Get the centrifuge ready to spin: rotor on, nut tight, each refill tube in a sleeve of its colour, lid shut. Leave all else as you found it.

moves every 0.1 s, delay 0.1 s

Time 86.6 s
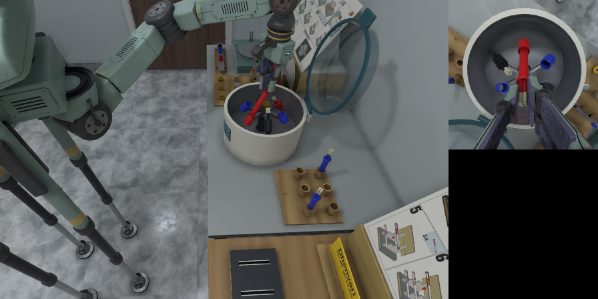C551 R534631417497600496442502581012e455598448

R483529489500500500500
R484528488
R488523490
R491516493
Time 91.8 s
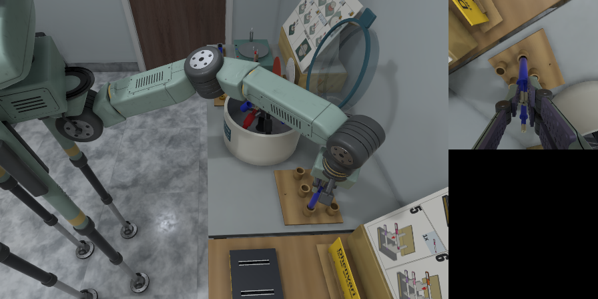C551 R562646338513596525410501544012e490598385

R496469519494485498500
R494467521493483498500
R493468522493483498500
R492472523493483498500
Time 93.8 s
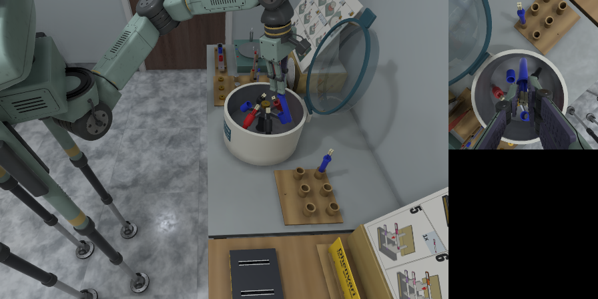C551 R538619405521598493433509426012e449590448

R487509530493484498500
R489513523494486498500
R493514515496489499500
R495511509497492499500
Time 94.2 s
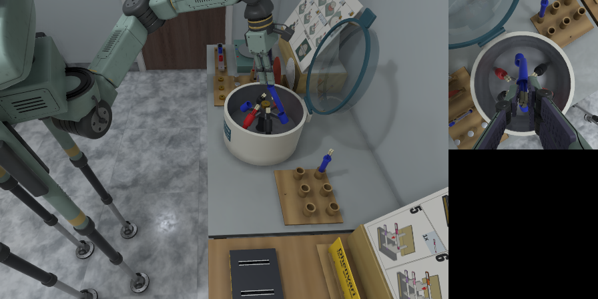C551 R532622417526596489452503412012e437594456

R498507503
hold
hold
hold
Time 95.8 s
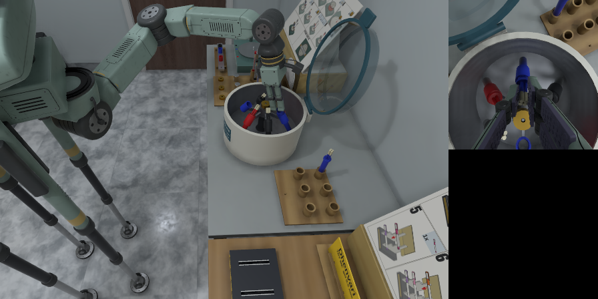C551 R544646413525596489459500409012e446603455

R500500500
hold
R500500500500500500514
R500500501500500500505
hold
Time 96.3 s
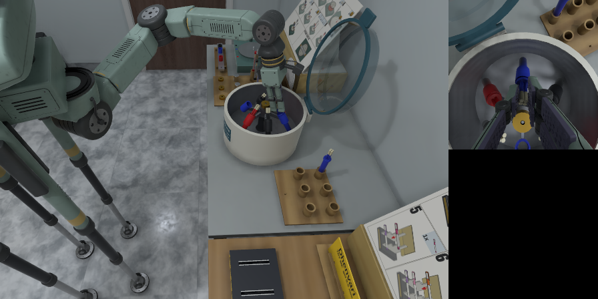C551 R544646413525596489459501409015e446603455

hold
R500499500
R497492501
R493483503
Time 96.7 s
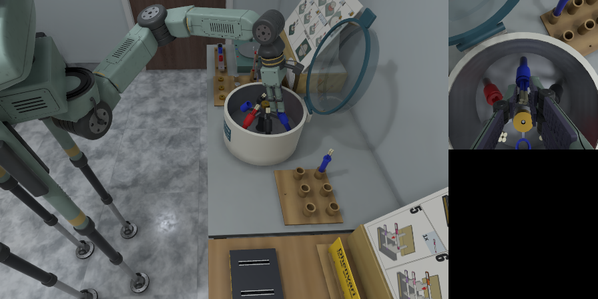C551 R544645414525596489459500409018e446603455

R492477502
R495477499499500500510
R505486490499500499500
R515496480498501497500
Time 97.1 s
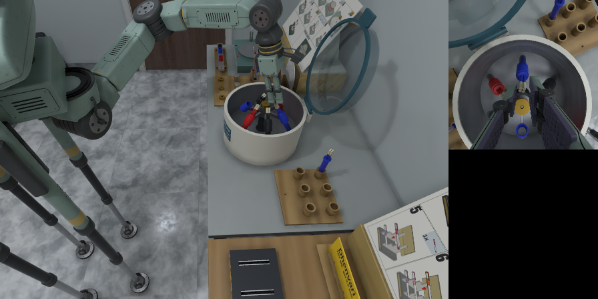C551 R541636414526596488459500409020e444599455

R525503469498501495500
R532507463497501494500
R536509459497501494500
R537511458497501494500
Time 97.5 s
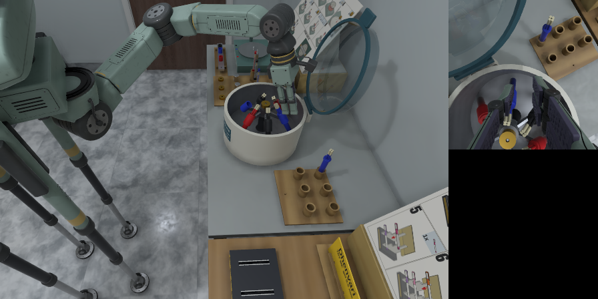C551 R553638400532593485457500410028e452600451

R536510459497501493500
R536510460497501493500
R534510462497501494500
R531510465497501494500
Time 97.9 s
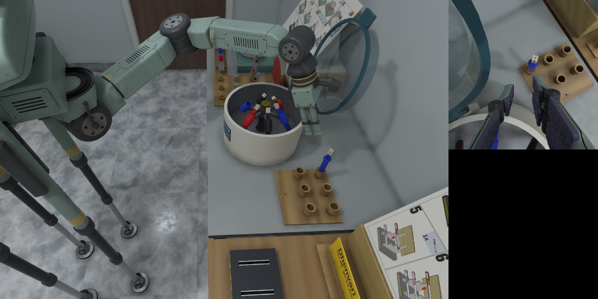C551 R568642384539590480456500410028e465604441

R523507473498501495500
R516504482499500496500
R509501492
hold
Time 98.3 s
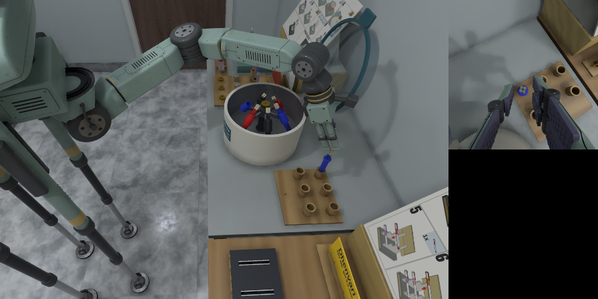C551 R577645373544587478455500411028e473606434

R500500500
hold
R500502500
R500510501
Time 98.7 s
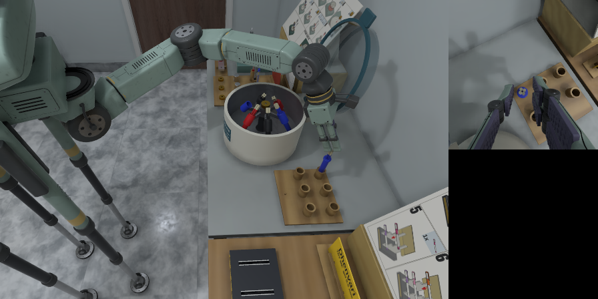C551 R577645373544587478455500411028e474607433

R500520501499501500500
R500524501
R500523502500500499480
R500515501
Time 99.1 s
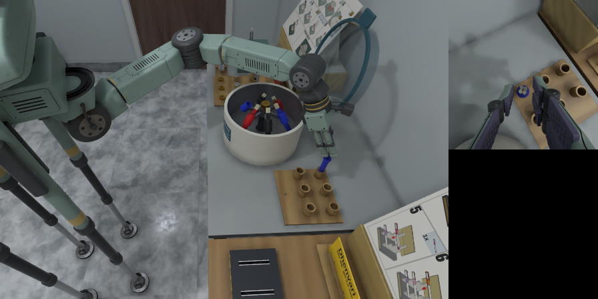C551 R577653374544587477454500411027e474610435

R499507500
hold
R500501500
hold
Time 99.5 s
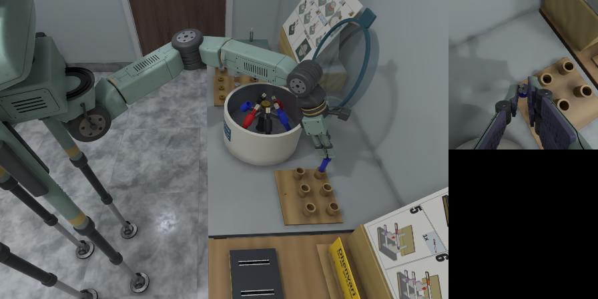C551 R577656374545586477455500411012e473612436

hold
R500491500
R500481500
R499471500500500501504
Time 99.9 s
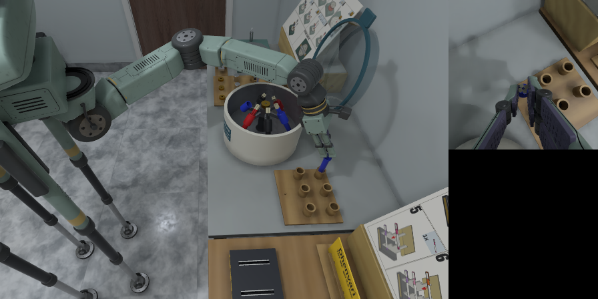C551 R577653374545586477455500411012e473611436

R498468500
R498462502502500503500
R498457504503500505500
R497452506503500507500
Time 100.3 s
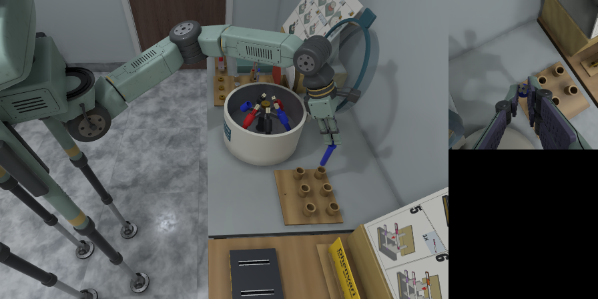C551 R576639374542588479455500411012e473605433

R496449508504499508500
R490452512504499508500
R483457518505499509500
R475471527505499511500
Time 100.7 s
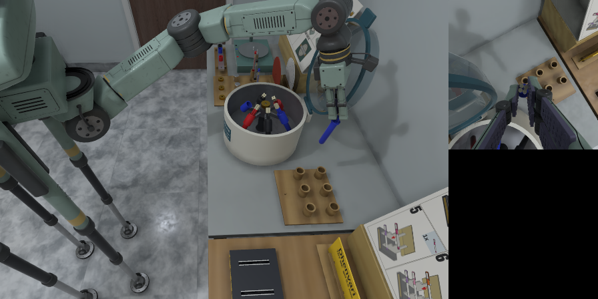C551 R573618379532593483455499410012e475593423

R469485533506499512500
R465496539506499512500
R463501541506499512500
R462505542506499512500
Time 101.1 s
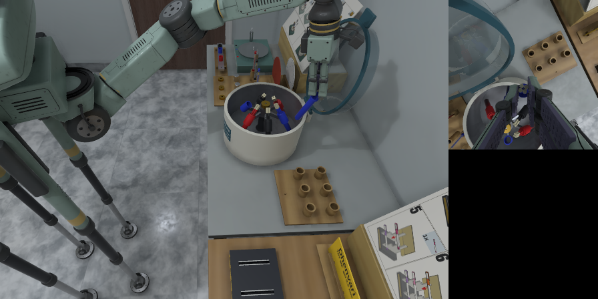C551 R559612393517598491457499410012e471587424

R462508541505499511500
R464510539505499511500
R467513536505499511500
R474520526504499509500
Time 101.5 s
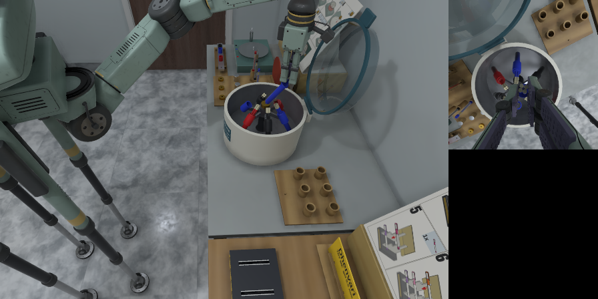C551 R544615409501600499458500409012e463586434

R482525518503499506500
R489525511502500504500
R494520506501500502500
R497512502
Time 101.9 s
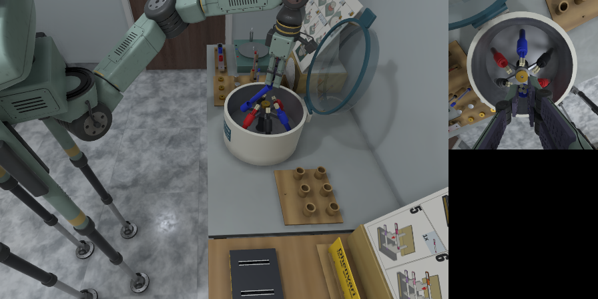C551 R537624416494600502458500409012e458588440

hold
R500500500500500501500
hold
hold
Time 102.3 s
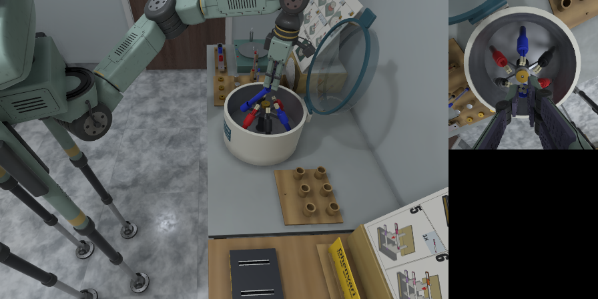C551 R536626417492600503459499409012e458589441

R498504502500500499500
R495508504500500498500e493507511
R492512505e490509513
R490515505
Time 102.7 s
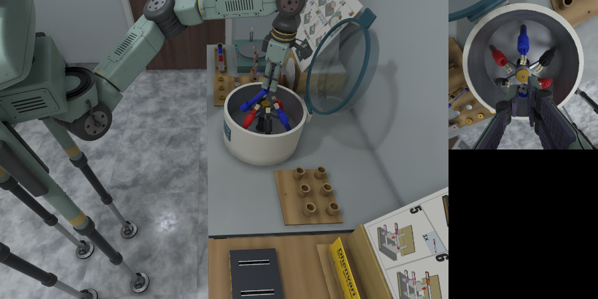C551 R535628418494600503459500409012e456591443

R487522505
R484526507
R483527508
R484526507
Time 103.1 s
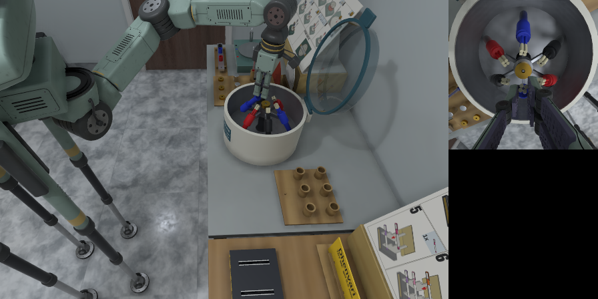C551 R529638420494600503459501409012e451595449

R488522506
R492515505
R496507502
R498503501
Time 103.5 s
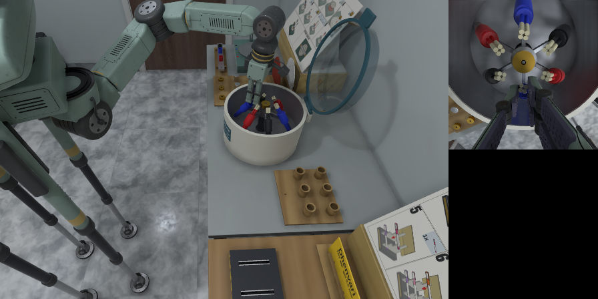C551 R524646422494600503459500409012e445599454

hold
hold
R500500500500500500514
R500500500500500500505
